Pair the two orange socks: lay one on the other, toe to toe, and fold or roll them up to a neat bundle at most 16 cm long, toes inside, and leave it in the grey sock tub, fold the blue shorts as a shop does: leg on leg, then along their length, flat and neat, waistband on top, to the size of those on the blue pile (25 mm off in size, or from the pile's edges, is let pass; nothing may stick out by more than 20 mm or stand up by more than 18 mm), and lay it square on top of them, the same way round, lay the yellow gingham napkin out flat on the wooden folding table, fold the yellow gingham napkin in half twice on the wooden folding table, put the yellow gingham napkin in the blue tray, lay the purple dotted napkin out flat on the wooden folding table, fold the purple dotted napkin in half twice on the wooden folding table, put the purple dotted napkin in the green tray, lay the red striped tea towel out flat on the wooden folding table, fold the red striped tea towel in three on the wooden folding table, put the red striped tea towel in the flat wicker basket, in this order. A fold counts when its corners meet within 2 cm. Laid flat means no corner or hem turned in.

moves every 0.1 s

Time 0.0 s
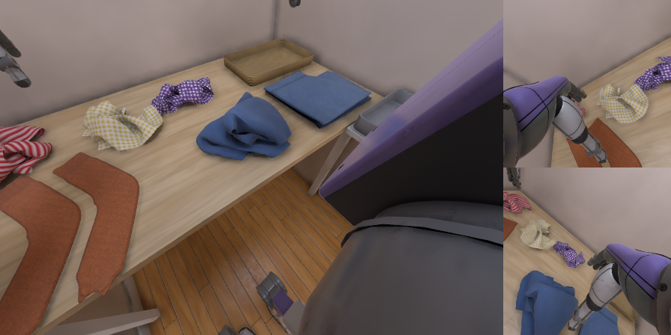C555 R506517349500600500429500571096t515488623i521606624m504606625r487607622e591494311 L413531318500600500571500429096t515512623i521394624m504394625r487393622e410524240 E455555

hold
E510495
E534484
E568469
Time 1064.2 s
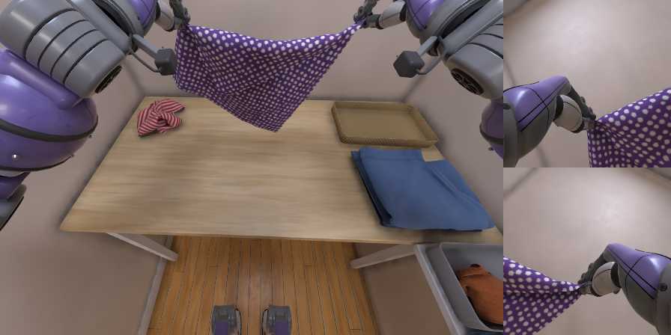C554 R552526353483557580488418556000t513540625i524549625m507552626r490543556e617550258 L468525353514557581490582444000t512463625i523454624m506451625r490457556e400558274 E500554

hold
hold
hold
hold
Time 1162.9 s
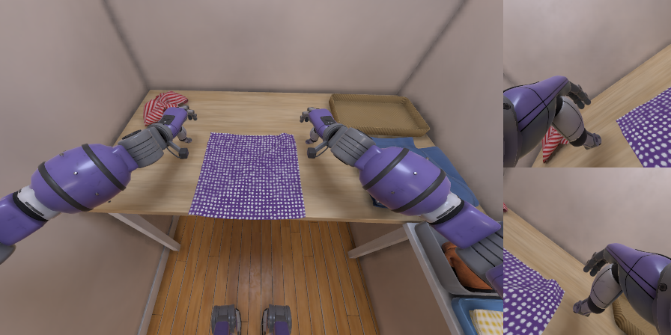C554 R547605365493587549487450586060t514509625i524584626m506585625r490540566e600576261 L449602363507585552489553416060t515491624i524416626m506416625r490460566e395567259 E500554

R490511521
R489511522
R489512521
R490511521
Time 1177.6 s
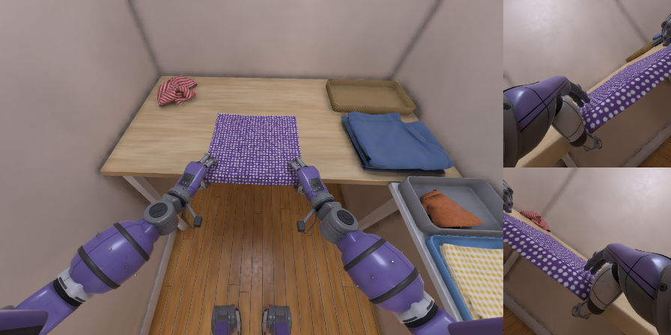C554 R538630334484575564481434573069t515505624i524589626m506589625r490540566e587595222 L464630337521576562476565428069t515495624i524411626m506411625r490460566e406589231 E500554

R501494498t500512500i500489500m500488500 L499494497t500488500i500510500m500512500
R500494498t500512500i500489500m500488500 L499494497t500488500i500510500m500512500
R501495498t500501500i499500500m500499500 L499494498t500496500i500509500m500505500
R501494497t500507499i499497499m500497499r500500499 L499494498t500498500m500503500
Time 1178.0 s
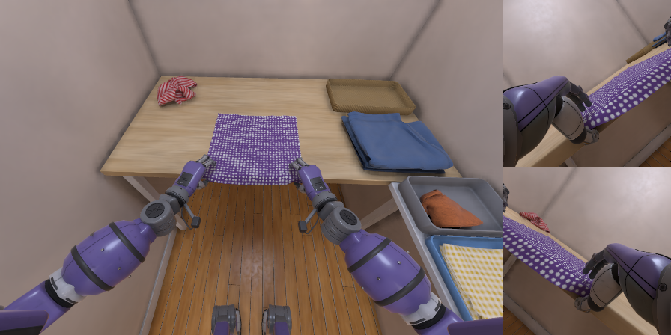C554 R538627333484575564481434573047t515516624i524579626m506578625r490540566e589594222 L464627336521576562476565428045t515483624i524422626m506424625r490460566e404588231 E500554

R501494497t500502500i500496500m500497500r499500500 L499495498t500501500i500501500
R501495497t500503500r500500501 L499495498t500494499i499503499m500505499r500500499
R500497499t500504500i500498500m500498500r501500500 L499497498t500499500i500501500m500501500r500499500
Rt501513498i499494499m500494499r500500497 Lt500497500i500504500m500502500
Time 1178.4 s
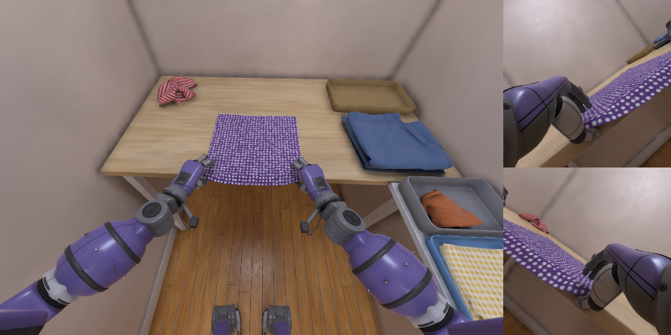C554 R538625332484575564481434573040t515520624i524575626m506575625r490540566e591593222 L463625335521576562476565428039t515480624i523426625m506427625r490460565e402586231 E500554

Rt500501500i500498500m500499500r500500499 L500500500t500500501i500499500m500499500r500500501
R500500500t500496500i500501500r500500501 Li500499500m500499500
Rt499493501m500503501
hold
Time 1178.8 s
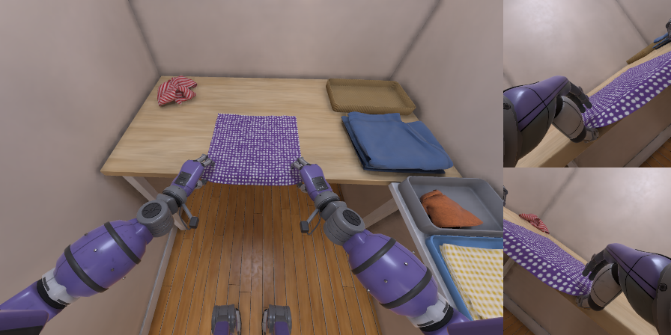C554 R538625332484575564481434573038t515521624i523574625m506574625r490540566e591593222 L463625335521576562476565428040t515481625i524426626m506426625r490460566e402586230 E500554

R500500499t500505500i500495500m500495500 Lt500494499i500505500m500505500
R501500497t500511500i500489500m500489500 L499500498t500488499i500511500m500511500
R501500496t500512500i500489500m500488500e504498498 L498500496t500487500i500513500m500512500e497498497
R501500496t500510500i500489500 L498500495t500492500e497498497
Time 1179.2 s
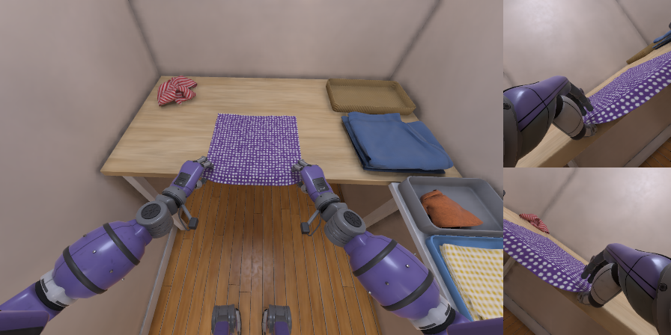C554 R539625331484576564481434573020t515529624i523565625m506564626r490540566e591592221 L463625334521576562476565428020t515470624i524436626m506436625r490460566e402586230 E500554

R501500496t500504499i500498500m500498499 L499500496t500496499i500503499m500502499r500500499e498499497
R502500496t500499500i500499500m500498500 L498500497t500499500i500503500m500502500e499499496
R501500497t500499500i500499500m500499500 L498501497t500499500i500502500m500501500e500499497
Rt501507499i500495499m500496499r500500499 Lt501492498i499505499m500505499r500500499e500500498
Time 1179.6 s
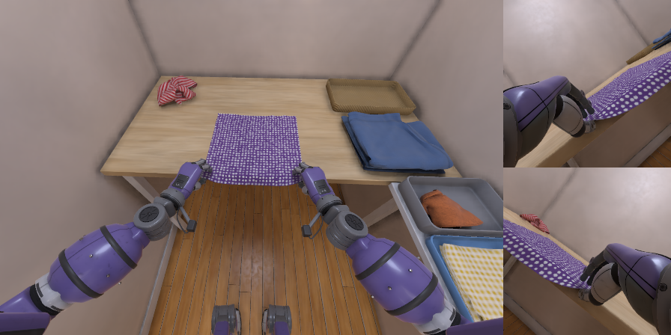C554 R539625330484575564481434573013t515532624i524561625m506561625r490540566e592592219 L462625332521576562476565428012t515467624i524441626m506439625r490460566e401585228 E500554

Rt500501500i500498500m500498500r499500500 Lt500499500i500501500m499500500r500500501
Rt500501500i500499500m500499500r499500500 Lt500495498i500503499m500503499r500500499
Rt500507498i499496499m500496499r500500499 Lt499503501i500499500m500500501r500500501
Rt500501500i500499500m500499500r501500500 Lt500499500i500501500m500501500
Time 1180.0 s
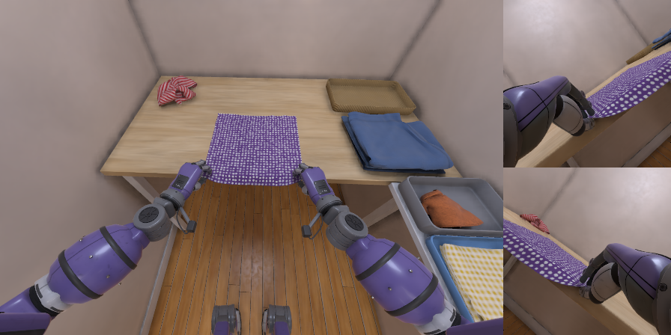C554 R539625329484575564481434573002t515539623i523556625m506557624r490540565e592592219 L462625332521576562476565428006t515463623i523443625m506442625r490460566e401585228 E500554

Rt500505499i500498499m500497499r501500499 Lt501495499i499503499m500502499r500500498
Rt499499502i501498501m500497501r500500501 Lt500498501i500503501m500504501r500500501
Rt500501501 Lt500499501i500503501m500503501r500500501
Rt500502501i500497501m500496501 Lt499498501i501504500m500504500
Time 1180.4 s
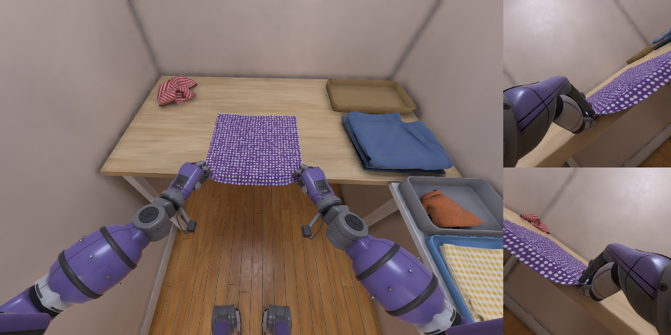C554 R539625329484575564481434573000t515539624i524554626m506554625r490540566e592592219 L462625332521576562476565428001t515461624i523446626m506445626r490460566e401585228 E500554

Rt500504500i500494500m500495500 Lt500496500i500506499m500506499
Rt500505500i500494499m500494500 Lt500495500i500506499m500505500
Rt500507499i500494498m500493499 Lt500493500i499506499m500505500
Rt500507498i499496499m499496498 Lm500506499
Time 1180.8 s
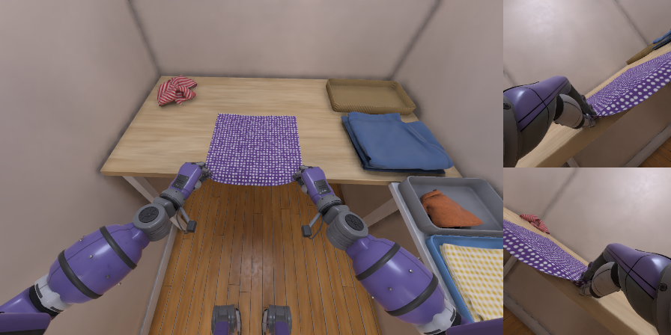C554 R539625330484575564481434573000t515538626i525550626m507552628r490540566e592592219 L462625332521576562476566428000t515460626i525449626m507448627r490460566e401585228 E500554

Rt501515495i497494498m499492495r500500498 Lt500493498m500504498
Rt502521492i496491497m499489494r500500497 Lt501484495i497509497m499510496r500500498
Rt502522492i496490496m499489494r500500497 Lt502478492i496511496m498512494r500500497
Ri497490496r500500497 Lt502476491i496512495m498513493r500500497
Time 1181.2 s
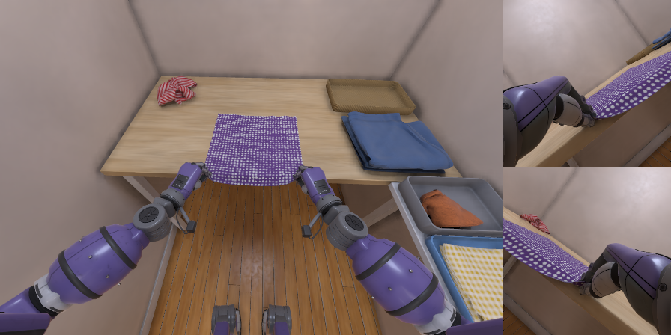C554 R539625329484575564481434573000t515539625i523550626m508552627r490540563e592592219 L462625332521576562476566428000t514459626i524451625m506450627r490460564e401585228 E500554

Rr500500497 Lr500500497
Rr500500497 Lr500500497
Rr500501497 Lr500500497
R500500500r500501497 L500500500r500500497
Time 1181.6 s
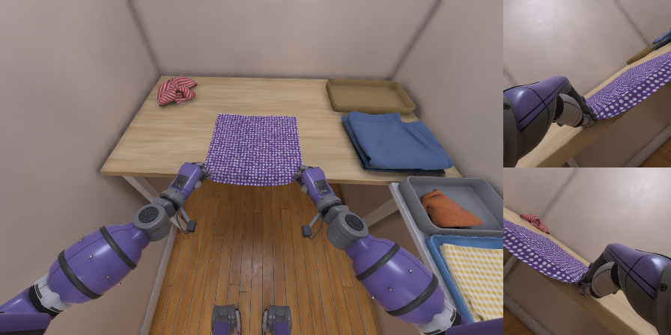C554 R539625329484575564481434573000t515539625i524550626m508552627r490541559e592592219 L462625332521576562476566428000t513459626i524452625m505450626r490460560e401585228 E500554

R500498501r500501497 L500498501r500499497
R500495502r500501498 L500495502r500499497
R500491503 L500492503
R501488504r500501499 L501489504r500499498
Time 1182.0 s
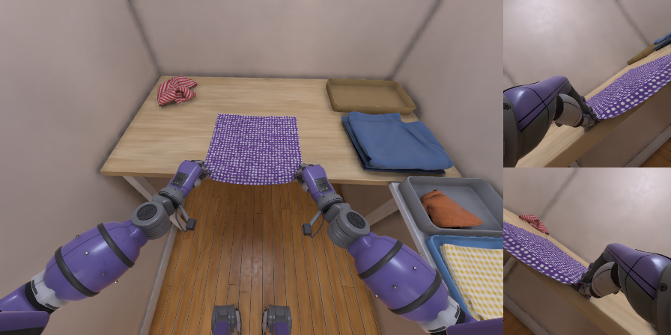C554 R539622330484576563481434573000t515539625i524550626m508552627r490542556e594591221 L462622333521576562476565428000t513459626i524453625m505451626r490459557e400584230 E500554

R501487505499501500500r500501499 L501487506499499500500
R501486507497502500500 L500485508498498501500r500498499
R500485509497502499500 L501484510497498501500
R500485510497502499500t502521492 L501485510496498501500
